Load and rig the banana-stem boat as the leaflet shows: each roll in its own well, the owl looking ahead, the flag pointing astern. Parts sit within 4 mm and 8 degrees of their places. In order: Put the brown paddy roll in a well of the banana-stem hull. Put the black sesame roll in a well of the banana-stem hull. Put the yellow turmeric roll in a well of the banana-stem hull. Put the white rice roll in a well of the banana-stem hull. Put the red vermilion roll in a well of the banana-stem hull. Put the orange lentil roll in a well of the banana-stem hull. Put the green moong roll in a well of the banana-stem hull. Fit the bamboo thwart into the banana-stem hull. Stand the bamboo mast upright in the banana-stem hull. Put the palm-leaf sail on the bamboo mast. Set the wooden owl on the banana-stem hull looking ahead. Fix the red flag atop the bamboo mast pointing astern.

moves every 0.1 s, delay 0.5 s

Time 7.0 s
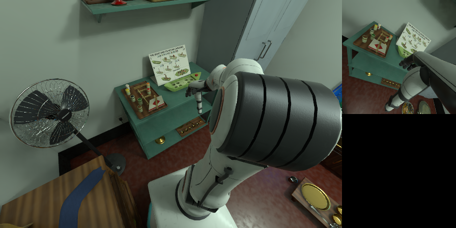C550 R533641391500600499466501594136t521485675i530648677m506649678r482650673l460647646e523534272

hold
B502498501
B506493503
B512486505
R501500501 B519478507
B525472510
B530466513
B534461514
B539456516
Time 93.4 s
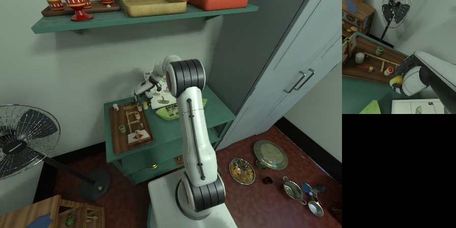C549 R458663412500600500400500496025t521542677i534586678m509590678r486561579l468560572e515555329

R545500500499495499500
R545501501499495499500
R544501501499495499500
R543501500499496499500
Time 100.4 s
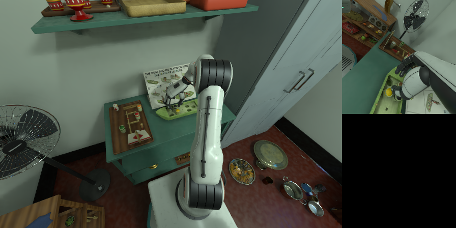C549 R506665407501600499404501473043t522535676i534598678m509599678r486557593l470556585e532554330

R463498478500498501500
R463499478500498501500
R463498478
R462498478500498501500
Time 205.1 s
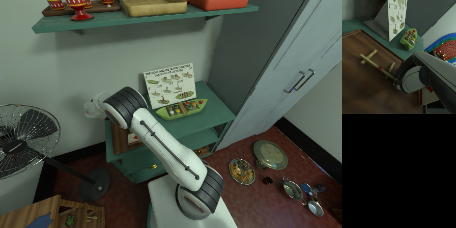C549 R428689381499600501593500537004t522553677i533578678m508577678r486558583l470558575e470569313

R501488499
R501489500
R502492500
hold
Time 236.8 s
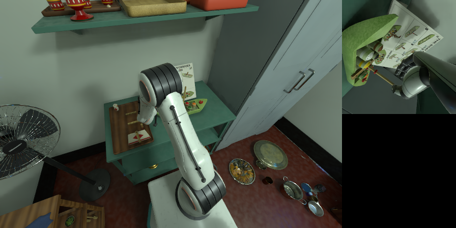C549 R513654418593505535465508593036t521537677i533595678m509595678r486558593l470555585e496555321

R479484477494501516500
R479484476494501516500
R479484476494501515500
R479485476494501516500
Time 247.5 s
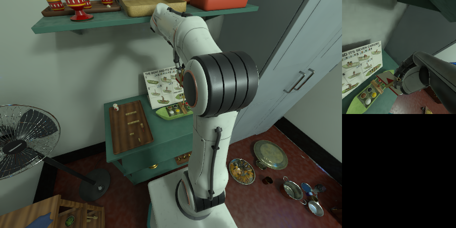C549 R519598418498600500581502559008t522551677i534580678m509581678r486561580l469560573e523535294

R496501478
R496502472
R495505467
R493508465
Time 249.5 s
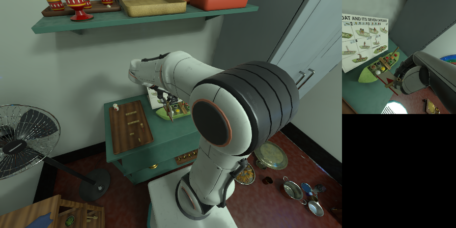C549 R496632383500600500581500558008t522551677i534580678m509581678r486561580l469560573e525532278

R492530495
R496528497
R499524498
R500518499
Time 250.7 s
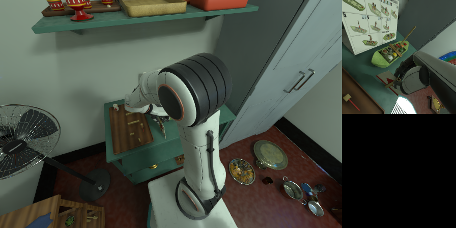C549 R485665376500600500581500558008t522551677i534580678m509581678r486561580l469560573e512536291

Rt500504498i500499499m500498499
Rt500499500i500499500m500499500
Ri500501500m500501500
Rt500499500i500502500m500502500
Rt500499500i500503500m500503500
Rt500497500i500503500m500503500
Rt500494500i500507500m500506500r500499502l501498503
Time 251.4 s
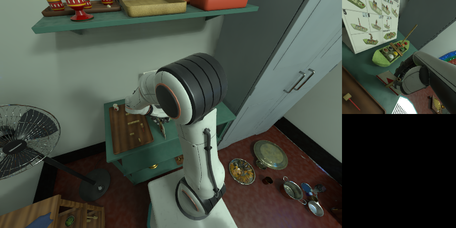C549 R485668376499600500581500558009t522551676i534580677m509581678r486561580l469560573e511536293

Rr500497509l500498504
Rt500497500r500499507l501497507
Ri500502501r500499504l500499505
Rr500500503l500501504
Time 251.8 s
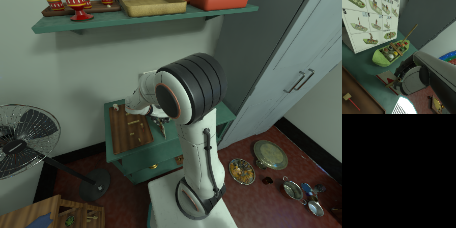C549 R485668376499600500581500558014t522548677i534583678m509584678r486561580l469560573e511536293

Rl501500502
Rr500500503l501500502
Rr500500503l501500502
Rr500500503l500499502
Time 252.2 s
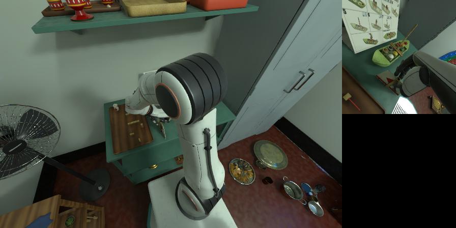C549 R485668376499600500581500558024t522543677i534588677m509589678r486559587l469556579e511537293

Rr500499502
Rr500499502
Rl501499501
hold
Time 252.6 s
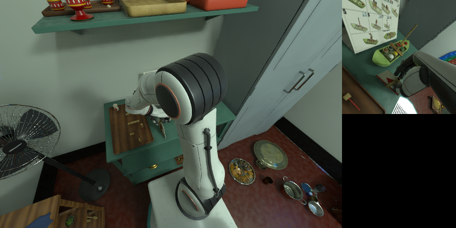C549 R485668376499600500581500558025t522543677i534589678m509589678r486558590l469557582e511536293

Rt500499500i500502500m500502500
R501499500501500501500
R501500500503500502500
R502500499504500503500
R502500498505500504500
R502501497507500505500
R502501497508500506500
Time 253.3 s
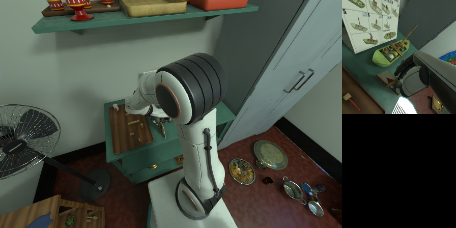C549 R485668376499600500581500558026t521543677i534590678m509590678r486557594l470555585e511536293

R503501497508500506500
R503501498509500507500
R502502498509500507500
R502502497509500506500
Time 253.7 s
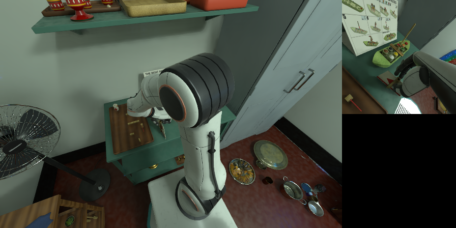C549 R485668376493599508581500558028t521542677i534591678m509591678r486557594l470555585e514535289

R502501497508500506500
R502501498507500505500
R502501499506501504500
R502501499505501503500
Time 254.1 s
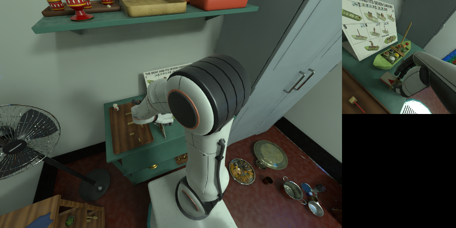C549 R486669376485597520581501559028t521542677i534591678m509591678r486557594l470555585e516534286

R501500499503500502500
hold
R501500500501500501500
hold
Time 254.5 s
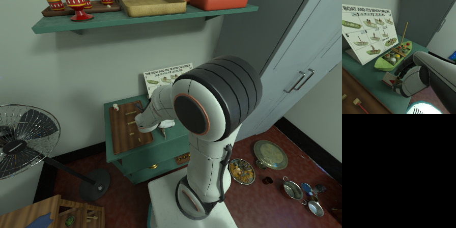C549 R486669375477592530581501559028t521542677i534591678m509591678r486557594l470555585e519533283

R501500499500500500500
hold
R501499500
hold
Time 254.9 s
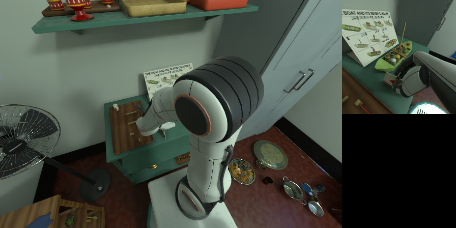C549 R486670375474590534581501559028t521542677i534591678m509591678r486557594l470555585e519533283

Rt500506500i500494500m500495500
hold
Rt500506500i500493500m500495500
Rt500505500i500493500m500495500
Rt500505500i500494500m500495500
Rt500505500i500493500m500495500
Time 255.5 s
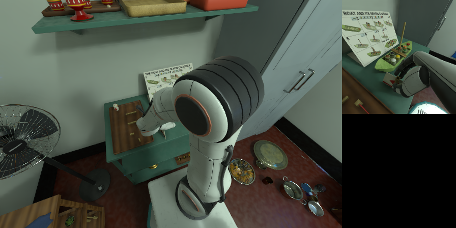C549 R486670375474590534581501559028t521542677i534591678m509591678r486557594l470555585e519533283

Rt500501499i499498499m500499499
Rt500505498i499497498m500498498r500500499l500501499
Rt501510497i499496498m500497498r500500496l501500496
Rt501510497l501501496
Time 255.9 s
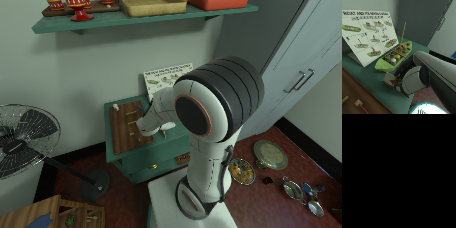C549 R486670375474590534581501559014t522549677i534583679m509585678r486557594l470555585e519533283

Rm499496499r500500496l501501496
Rr500500496l501501496
Ri499495498r500500496
Rr500501496l500501497
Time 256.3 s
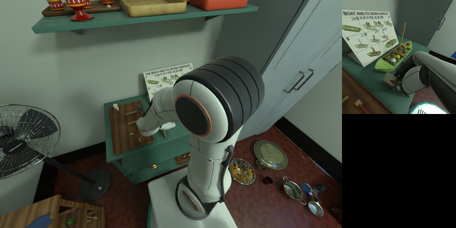C549 R486670375474590534581501559010t521550677i534580678m509582678r486557594l470555584e519533283

Rr500501496l500501497
hold
Rr499501496l500501497
hold
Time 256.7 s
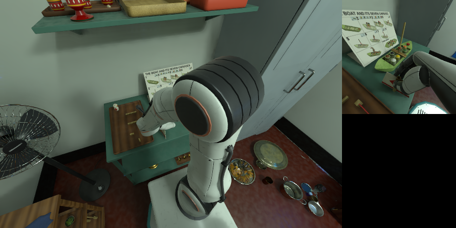C549 R486670375474590534581501559008t521552676i534580678m509583678r486557588l471557578e519533283

hold
Rm500495498r500502498l500501499
hold
hold
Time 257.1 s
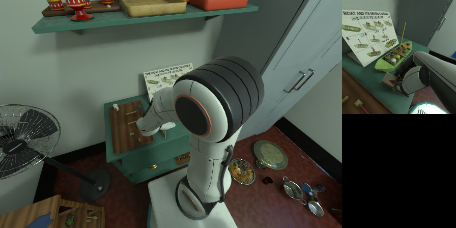C549 R486670375474590534581501559008t521552676i534579678m509583678r486558583l470558575e519533283

R500495500
R500489500
R501482500500501500500
R501478500
R500473500
R501470501499501500500
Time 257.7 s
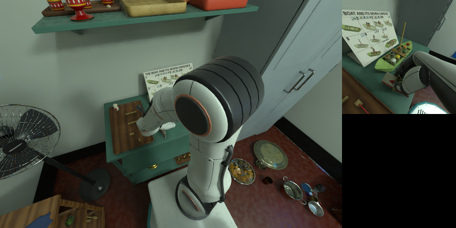C549 R486670375474590534581501559008t521552676i534579678m509582678r486560580l469559572e519533283

R503467504
R506467507500501500500
R509468509500502499500
R510471511
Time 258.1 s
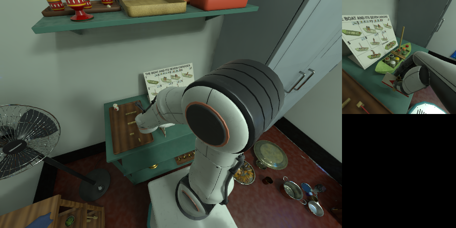C549 R486663375475590535582501558008t521552676i534579678m509582678r486560580l469560572e523532278

R512473514500502500500
R514474517500503500500
R515474518
R515473519500502499500
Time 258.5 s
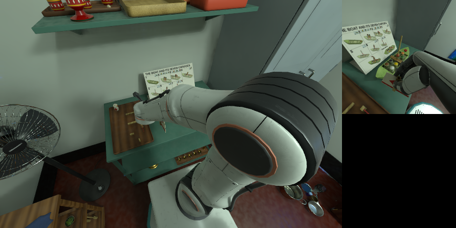C549 R487649377475590535582501557008t521552676i534579678m509582678r486560580l469560572e531532269

R515473520500502499500
R515474520500503499500
R516475519
R517475519500502499500
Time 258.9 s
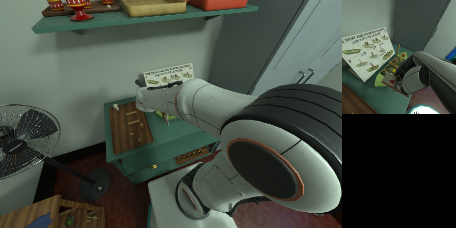C549 R492637383477591535584501554008t521552676i534579678m509582678r486560580l469560572e533532265

R517475519500503499500
R517474520
R516474519501502500500
R515474519501503500500
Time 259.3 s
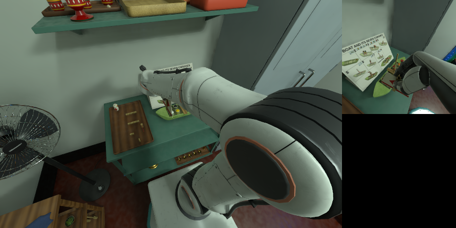C549 R498626391478591534586501552008t521552676i534579678m509582678r486560580l469560572e533532265

R515477520500503499500
R517481520500502499500
R519485521
R520488520501502499500
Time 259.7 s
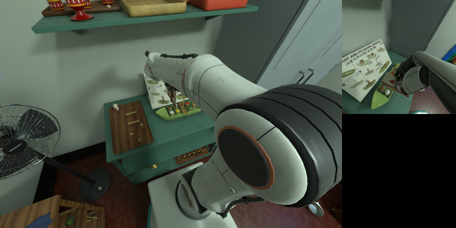C549 R506615400480592534587501549008t521552676i534579678m509582678r486560580l469560572e531532266

R520493519
R519497519t502508498r499501499
R517500517
R515501514
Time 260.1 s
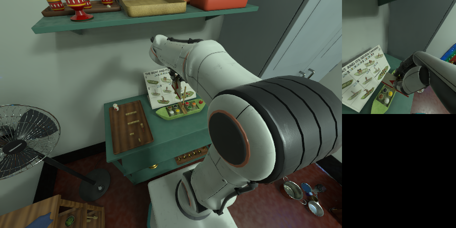C549 R512606408482592534589501546008t521552676i534579678m509582678r486560580l469560572e529532271

R513499512501501500500
R511500510
R508500507
R506500504
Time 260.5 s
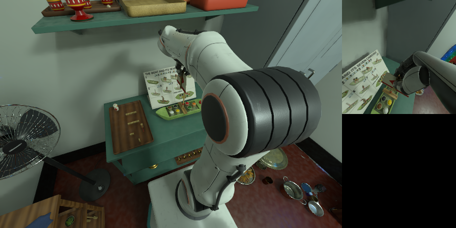C549 R522602418483592535589500545008t521552676i534579678m509582678r486560580l469560572e528532278

hold
hold
R500499499
hold
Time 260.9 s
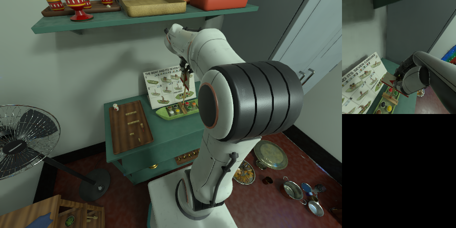C549 R526603423482592535590500544008t522551676i534579678m509582678r485561579l469560572e527532281

hold
hold
hold
R500500499
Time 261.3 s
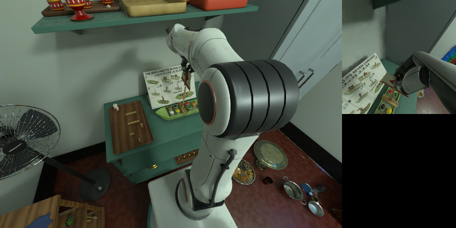C549 R528603424483592535590500544008t522551676i534579678m509582678r485561579l469560572e527533282

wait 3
R501500499
R502501500499500500500
R502501500
R502501500499499500500
R502501500
R501501500
R500502499
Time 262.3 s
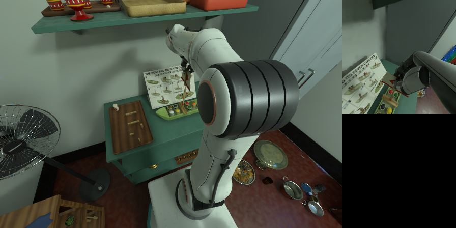C549 R528603424483592535590500544008t522551676i534579678m509582678r485561579l469560572e527533282

hold
R501500499
hold
R501500499
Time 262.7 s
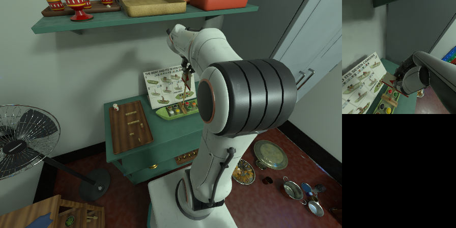C549 R528604424483593534589500545008t522551676i534579678m509582678r485561579l469560572e527533283

hold
hold
R500500499
R500501499
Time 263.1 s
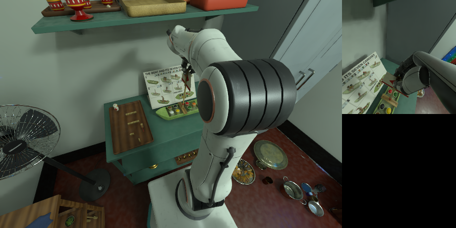C549 R528605424483593534589500545008t522551676i534579678m509582678r485561579l469560572e527533283

Ri499497499m500495497
R501502499
R501502500
R501502500
R500503500
R500504499
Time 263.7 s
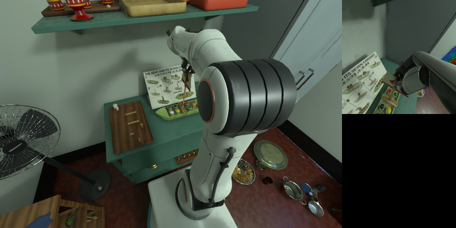C549 R528605424483592534589500545008t522551676i534579678m509582678r485561579l469560572e527533283

R500505499
R501505499
R500504499
R500503499
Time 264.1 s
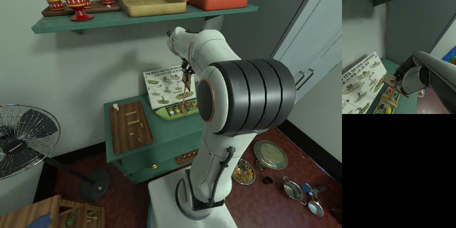C549 R529606425483592534589500545008t522551677i534579678m509581677r485561579l469560572e527533283

Rt499507498m500497499
Rt498505499m500498500r500501500
Rr500500501l501499501
hold
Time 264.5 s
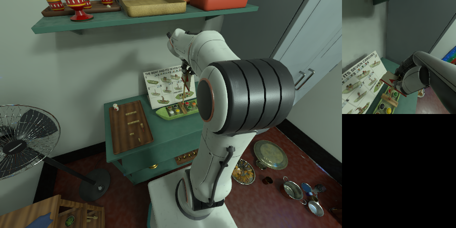C549 R529608425483592534589500545007t523552677i534579678m509581677r485561579l469560572e527533284

Rt500505498i499498500r500500501
R500499500499500500500
R500499501498500499500
R499499502498500499500
